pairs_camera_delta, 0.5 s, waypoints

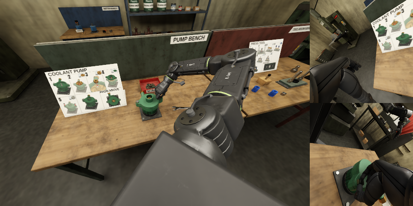R 35 -33 678, -14 62 77, -73 46 -50, 6, tips 13 25 90, 15 50 92, 5 37 56, -8 34 51, -17 33 46. L -477 107 297, 0 68 74, 83 42 -38, 81, tips 13 10 103, 18 -89 104, 3 -90 105, -11 -90 102, -24 -88 86. Base. Head -56 48. Camera 598, 0 -67 -74

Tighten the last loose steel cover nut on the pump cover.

R: position x=+4 y=+0 z=+2 rotation rx=-7.5 ry=+43.6 rz=+46.3 grip=-6 thumb thumb_x=+2 thumb_y=+8 thumb_z=-3 index index_x=+2 index_y=-9 index_z=-4 middle middle_x=+0 middle_y=+0 middle_z=-2 ring ring_x=+0 ring_y=+0 ring_z=-3 little little_x=+0 little_y=+1 little_z=-3 | L: position x=+0 y=+0 z=+0 rotation rx=-0.1 ry=+0.0 rz=+0.0 | base forward=+0 left=+0 turn_left=+0.0 | head pan=+0.1 tilt=+0.0
